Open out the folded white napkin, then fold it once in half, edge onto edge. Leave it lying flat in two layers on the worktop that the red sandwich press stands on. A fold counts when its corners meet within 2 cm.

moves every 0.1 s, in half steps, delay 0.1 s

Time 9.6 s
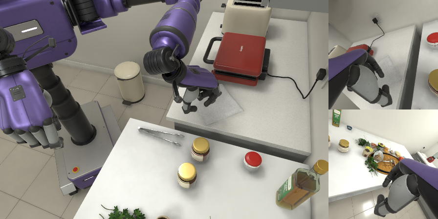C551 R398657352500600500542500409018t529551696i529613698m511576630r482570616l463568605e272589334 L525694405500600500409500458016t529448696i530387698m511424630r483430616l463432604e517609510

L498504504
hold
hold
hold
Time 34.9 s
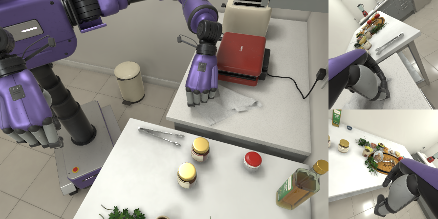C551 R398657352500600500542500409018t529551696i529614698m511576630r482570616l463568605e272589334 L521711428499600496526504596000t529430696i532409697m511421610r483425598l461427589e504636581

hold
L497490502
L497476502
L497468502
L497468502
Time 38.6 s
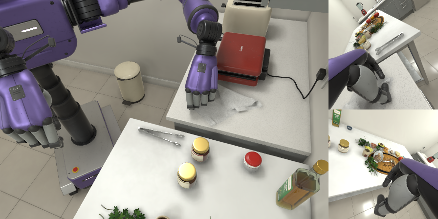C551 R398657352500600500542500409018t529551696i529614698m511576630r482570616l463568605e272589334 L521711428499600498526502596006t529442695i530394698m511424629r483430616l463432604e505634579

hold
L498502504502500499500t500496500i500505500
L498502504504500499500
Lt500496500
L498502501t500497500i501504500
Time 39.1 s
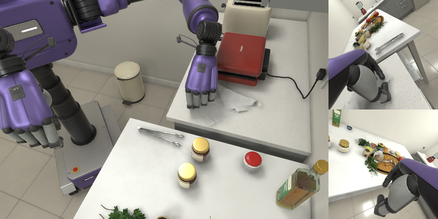C551 R398657352500600500542500409018t529551696i529613698m511576630r482570616l463568605e272589334 L521711428499600499526501597001t530438695i531398697m511424629r483430616l463432604e505634579

hold
Lt500498500i500504501
Lt500497500i500503501
Lt500497500i500503501
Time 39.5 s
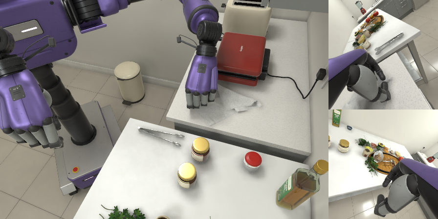C551 R398657352500600500542500409018t529551696i529614698m511576630r482570616l463568605e272589334 L521711428499600499526501597000t530436696i532402697m511424629r483430616l463432604e505634578

Lt500496500i500504501
Lt500496500i500504501
Lt500496500i500504501
Lt500496500i500505500
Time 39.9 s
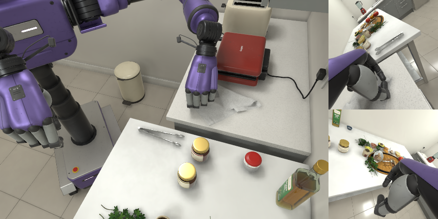C551 R398657352500600500542500409018t529551696i529614698m511576630r482570616l463568605e272589334 L521711428499600499526501597000t530432696i532406698m511424629r483430616l463432604e505634578

Lt500495500i499500500
Lt500497499i500503499
Lt501493497i502507497m500499496r500499496l500499497
Lt501489495i502512495m500501494r500500495l501499495
Lt501488494i502512494m500501494r500500495
L499502506m500500494r500500495l501499496
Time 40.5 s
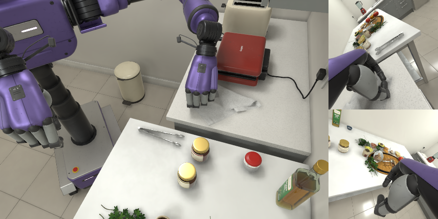C551 R398657352500600500542500409018t529551696i529614698m511576630r482570616l463568605e272589334 L521711428499600499526501597000t529431696i532407698m511425624r483430611l463431600e505634578

L501490504m500500494r500499495l501499496
L499476503m500500495r500499495l501499496
L498466501m500500495r500499495l500499496
L497468502m500500495r499499495l500499496
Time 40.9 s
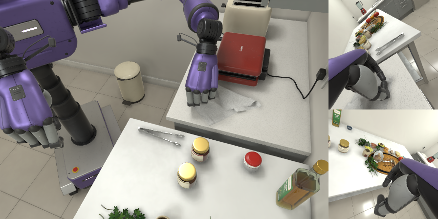C551 R398657352500600500542500409018t529551696i529614698m511576630r482570616l463568605e272589334 L521707428499600499526501597000t529431696i532407698m511424617r483429605l463429595e505634579

L498482501m500500495r499499495l500499496
Lm500499495r499499496l500499496
Lr500498497l500499497
Lm500498498l500498498
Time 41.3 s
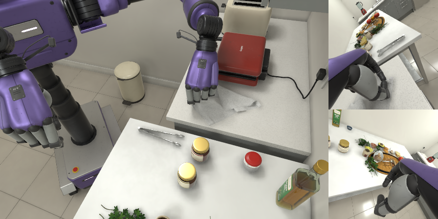C551 R398657352500600500542500409018t529551696i529614698m511576630r482570616l463568605e272589334 L521705428499600499526501597000t529431696i532407698m512423611r483428600l462428590e505633578

L498496504m500498499r499497498l500499499
hold
Lr499497499
hold
Lr500499499
hold
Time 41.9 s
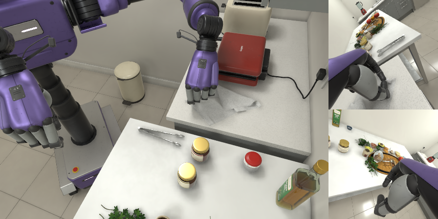C551 R398657352500600500542500409018t529551696i529614698m511576630r482570616l463568605e272589334 L521705428499600500526501597000t529431696i532407698m512421610r482425598l461427589e505633578

hold
hold
hold
hold
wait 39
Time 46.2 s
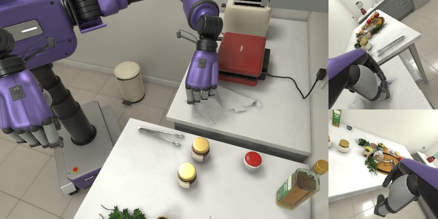C551 R398657352500600500542500409018t529551696i529614698m511576630r482570616l463568605e272589334 L521705428499600500526501597000t529431696i532407698m512421610r482425598l461427589e505633578

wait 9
R515508526497488495500 L498512501
R532518548492476491500 L497526502
R539526558489472488500 L493530504
R541526557489472488500 L489524505e510496476
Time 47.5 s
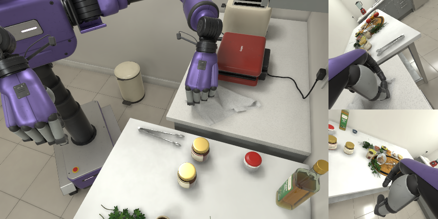C551 R401659357503600497550496413018t529551696i529614698m511576630r482570616l463568605e273591334 L521708428499600500526500597000t529431696i532407698m512421610r482425598l461427589e505633578

R538524556491472487500 L479512505
R538522556493472486500e503538491 L473502506499500498500
R538524556493470486500e501540490 L470502508
R538526556493470486500e499544488 L468502510
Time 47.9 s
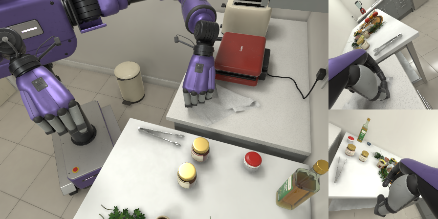C551 R411665368512599491566485426018t529551696i529614698m511576630r482570616l463568605e277595334 L517711428499600500526500597000t529431696i532407698m512421610r482425598l461427589e505635580

R538526556493472486500 L468502507
R537522555494472484500 L468502507
R538526556494470484500 L468502507
R539526554494470484500e498552489 L468500507
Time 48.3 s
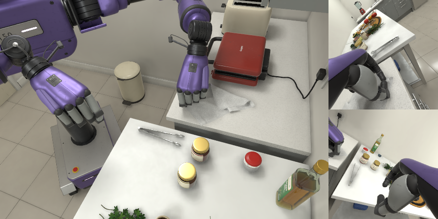C551 R421671380524596487580473446018t529551696i529614698m511576630r482570616l463568605e281603334 L510711430500600499526501597000t529431696i532407698m512421610r482425598l461427589e503636582

R537526555493470486500 L468502507
R537524555493472486500 L470502508
R537522555494472484500 L468500510
R536524550494472484500e496556491 L471500507
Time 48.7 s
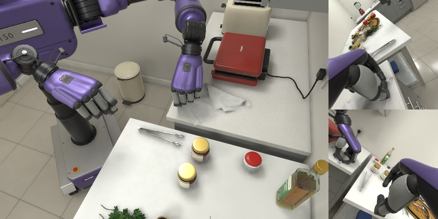C551 R430676389533593486586465464018t529551696i529614698m511576630r482570616l463568605e283608334 L505711431500600499526501597000t529431696i532407698m512421610r482425598l461427589e502638584

R522516533498482489500 L482502505
L492502503
hold
hold
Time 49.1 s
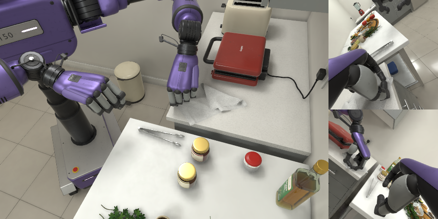C551 R435679396540591488588459477018t529551696i529614698m511576630r482570616l463568605e285612334 L501711431500600499526501597000t529431696i532407698m512421610r482425598l461427589e501638585

hold
hold
hold
hold
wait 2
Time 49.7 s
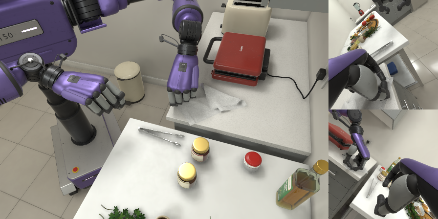C551 R435679396540591489588458476018t529551696i529614698m511576630r482570616l463568605e284614333 L501711431499600500526501597000t529431696i532407698m512421610r482425598l461427589e501638585

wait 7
R515512519499494491500 L506482501
R531524535499488484500 L513466498500498500500
R535534541498488479500 L523456494497490499500t502488495
R537532540500488478500e503594501 L530454494497482499500e515492476
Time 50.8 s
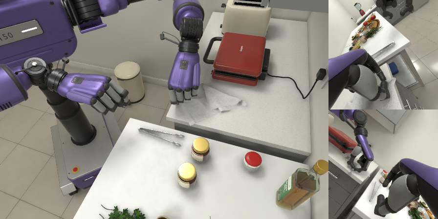C551 R440682400547588491586452481018t529551696i529614698m511576630r482570616l463568605e285620333 L503707431500600499525501597000t529431696i532407698m512421610r482425598l461427589e502637585

R534534543500486478500e499596503 L536454493496474501500e513496479
R535532541500486478500e496602505 L542454491493466500500
R537532540502488477500e498610511 L545460491493464500500
R535532541502488477500e496612515 L545458491493464500500
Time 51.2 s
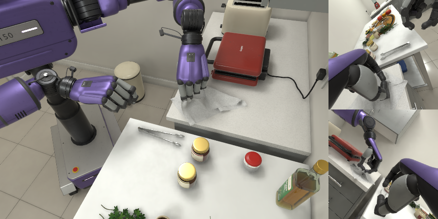C551 R450689410561579495579439491018t529551696i529614698m511576630r482570616l463568605e289641336 L513697428499600494499506600000t529431696i532407698m512421610r482425598l461427589e500640587

R535534541500486478500e491616518 L544464490493464497500
R537534540500486476500e490620524 L545470489494464494500
R537534540500488476500 L545480489494464494500
R535534541502488477500 L547488488494464494500
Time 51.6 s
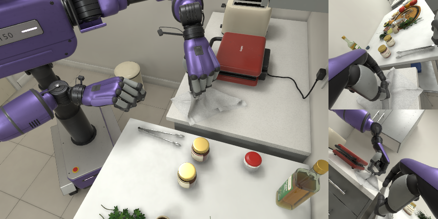C551 R459696419572569501569428499018t529551696i529614698m511576630r482570616l463568605e290661341 L523691425502599490472510595000t529431696i532407698m512421610r482425598l461427589e500640587

R537532540502486477500 L547492488494464494500
R536532539502486477500 L547490488494464494500
R535532537502488477500e483638567 L545490489496464493500
R533530538503490479500e482638577 L544492490496466493500
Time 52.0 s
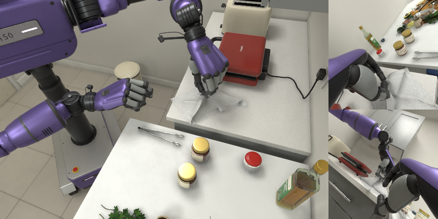C551 R467701426579560508560420506018t529551696i529614698m511576630r482570616l463568605e290678348 L533689422506599487449514585000t529431696i532407698m512421610r482425598l461427589e501638585

R520522525503494483500e484602562 L527494494496480493500
Re485562534 L509498499
R497498502502500496500
L497498502501500497500
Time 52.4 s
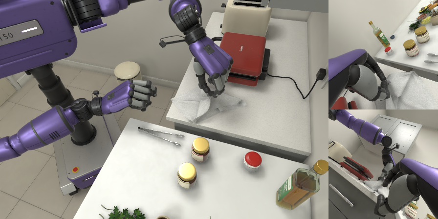C551 R471704430584553511553415508018t529551696i529614698m511576630r482570616l463568605e289694357 L538689421509599486440517578000t529431696i532407698m512421610r482425598l461427589e503636583

R501496502
hold
hold
hold
hold
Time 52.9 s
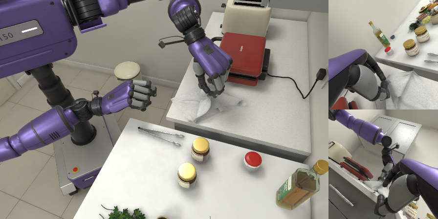C551 R471704430584553512553415508018t529551696i529614698m511576630r482570616l463568605e288695357 L538689421510598486440517578000t529431696i532408698m512421610r482425598l461427589e503636583

L499498503
hold
hold
hold
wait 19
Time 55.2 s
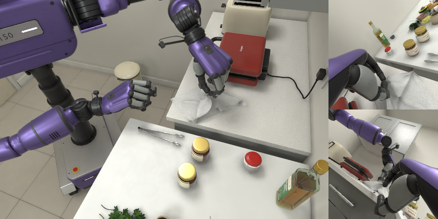C551 R471704430584553511552415508018t529551696i529614698m511576630r482570616l463568605e288695358 L538689421510598486440517578000t529431696i532408697m512421610r482425598l461427589e503636583

hold
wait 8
R521510510
R543522517
R553530522
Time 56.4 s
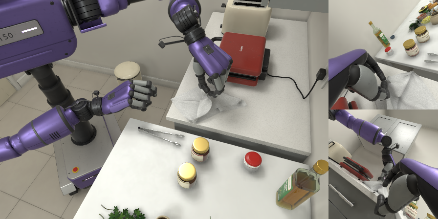C551 R473705431584553512553415508018t529551696i529614698m511576630r482570616l463568605e290696359 L538689421510598486440518578000t529431696i532408697m512421610r482425598l461427589e503636583

R550528517
R542520513
R536510510
R533504506e520518537
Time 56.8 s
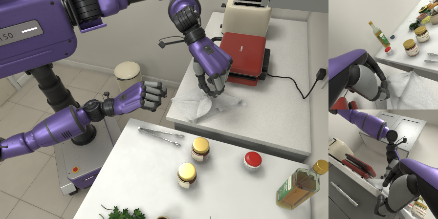C551 R484711434584553512553415508018t529551696i529614698m511576630r482570616l463568605e297701369 L538689421510598486440517578000t529431696i532408697m512421610r482425598l461427589e503636583

R529502504e520512533
R527498501
R524498500
R514498500
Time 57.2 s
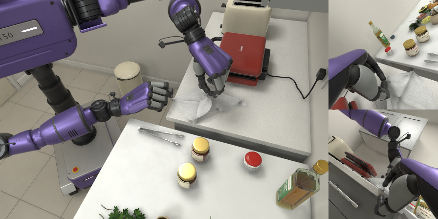C551 R492713434584553512553415508018t529551696i529614698m511576630r482570616l463568605e303702376 L538689421511598486440518578000t529431696i532408697m512421610r482425598l461427589e503636583

hold
R497498502
hold
hold
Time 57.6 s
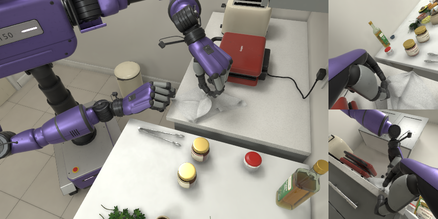C551 R493713434584553512553415508018t529551696i529614698m511576630r482570616l463568605e303703376 L538689421510598486440517578000t529431696i532408697m512421610r482425598l461427589e503636583

Rt500505500i500495500
hold
Ri500495500
Rt500502500i501494500
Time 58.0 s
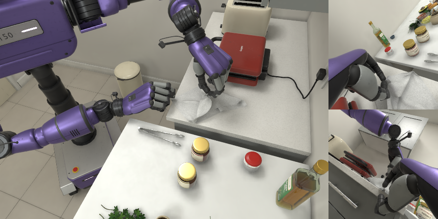C551 R493713434584553512552415508013t529554696i530611698m511576630r482570616l463568605e303703377 L538689421510598486440517578000t529431696i532408697m512421610r482425598l461427589e503636583

Rt500502500i501494500
Rt500502500i501494500
Rt500503500i500494499
Rt500503500i500494499
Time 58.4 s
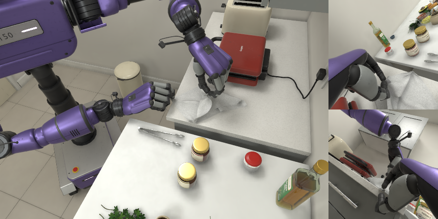C551 R493713434584553512552415508007t529557696i531605699m511576630r482570616l463568605e303703377 L538689421510598486440517578000t529431696i532408697m512421610r482425598l461427589e503636583

Rt500503500i500494500
Rt500503500i501495500
Rt500504500i501495500
Rt500504500i501494500
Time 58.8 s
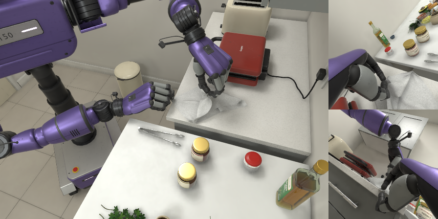C551 R493713434584553512552415508000t529561696i531599699m511576630r482570616l463568605e303703377 L538689421510598486440517578000t529431696i532408697m512421610r482425598l461427589e503636583

Rt500504500i500494500
Rt500504500i500494500
Rt500504500i500494499
Rt500505500
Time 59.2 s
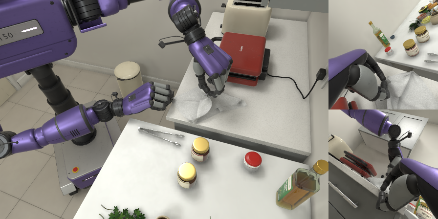C551 R493713434584553512552415508000t529566696i532592699m511576630r482570616l463568605e303703377 L538689421510598486440517578000t529431696i532408697m512421610r482425598l461427589e503636583

Rt500505500
Rt500505500
Rt500506499
Rt500503498i501496498r500500499l500500499
Rt501507496i502492495m500500495r500501495l501501496
Rt501510495i502489494m500499494r500500495l501501495
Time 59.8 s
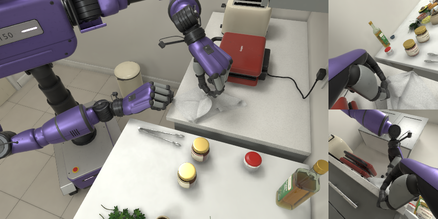C551 R493713434584553512552415508000t529570697i532591699m511576630r483570615l462568604e303703377 L538689421510598486440517578000t529431696i532408697m512421610r482425598l461427589e503636583

Ri502489494m500499494r500500495l502501495
Rm500500494r500501495l501501496
Rm500500494r500501495l501501496
Rm500500495r500501495l500501496
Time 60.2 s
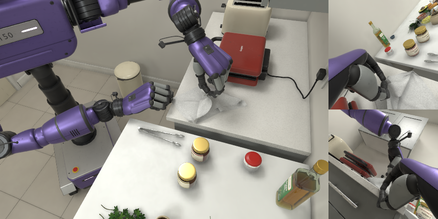C551 R493713434584553511552415508000t529570696i532590698m511575623r483571609l463570598e303703377 L538689421510598486440517578000t529431696i532408697m512421610r482425598l461427589e503636583

Rm500500495r500501495l500501496
Rm500500495r500501495l500501496
Rm500500495r499501495l500501496
Rm500501496r499501496l500501496
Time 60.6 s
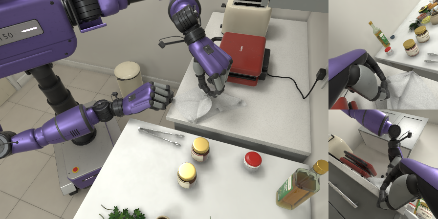C551 R493713434584553511552415508000t529570696i533590698m511576615r483572603l462572593e303703377 L538689421510598486440517578000t529431696i532408697m512421610r482425598l461427589e503636583

Rm500502497r499502497l500501497
Rm500502498r500503498
Rm500502498
Rr499502499
hold
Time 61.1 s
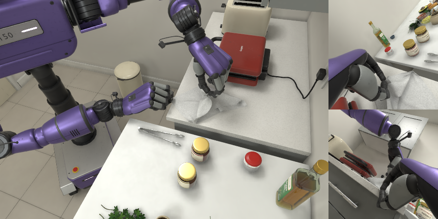C551 R493713434584553511552415508000t529570696i533590698m512579610r482575598l461573589e303703377 L538689421510598486440517578000t529431696i532408697m512421610r482425598l461427589e503636583

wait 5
R498494501
R498492501
hold
hold
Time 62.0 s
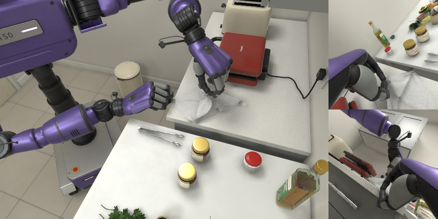C551 R493712434584553511552415508000t529570696i533590698m512579610r482575598l461573589e303703376 L538689421510598486440517578000t529431696i532408697m512421610r482425598l461427589e503636583

hold
hold
hold
hold
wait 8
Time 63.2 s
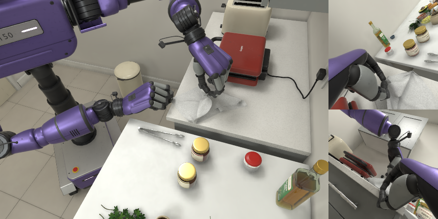C551 R493712434584553512552415508000t529570696i533590698m512579610r482575598l461573589e303703376 L538689421510598486440517578000t529431696i532408697m512421610r482425598l461427589e503636583

hold
hold
hold
hold
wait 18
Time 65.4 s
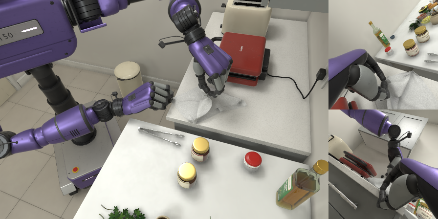C551 R493712434584553512552415508000t529570696i533590698m512579610r482575598l461573589e303703376 L538689421510598486440517578000t529431696i532408697m512421610r482425598l461427589e503636583

hold
hold
hold
hold
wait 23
